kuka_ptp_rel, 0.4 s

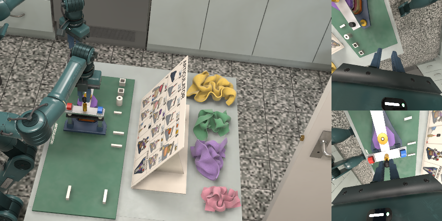R joints 98 13 -83 87 -83 100 -16, 451 -2 184, 0 0 -100, 100 1 0, 15. L joints 102 57 -81 118 -75 104 -62, 378 227 203, 0 0 -100, -81 58 0, 28. Torso joints 380. Base. Camera 672 -1226 1543, 4 66 -75, 99 6 10

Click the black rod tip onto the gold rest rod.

R: PTP_REL {A1 -0.20, A2 0.15, A3 -0.15, A4 0.09, A5 -0.17, A6 -0.20, A7 -0.11}
R: GRIP(0.2)
